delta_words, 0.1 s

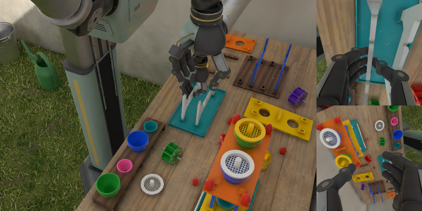R 87 468 533, 0 100 0, -77 0 63, 53, tips 0 -37 145, 23 34 146, 0 34 146, -23 34 146. L 125 866 893, -8 100 4, 90 8 -43, 2, tips 0 11 144, 23 -8 146, 0 -8 146, -23 -8 146. Base. Camera 943, -1 72 69, 100 1 0

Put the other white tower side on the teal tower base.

R right 0 open 1t500500500i500500500m500500500r500500500 L down 5 close 2t500471483i500516492m500516492r500516493 B500500500
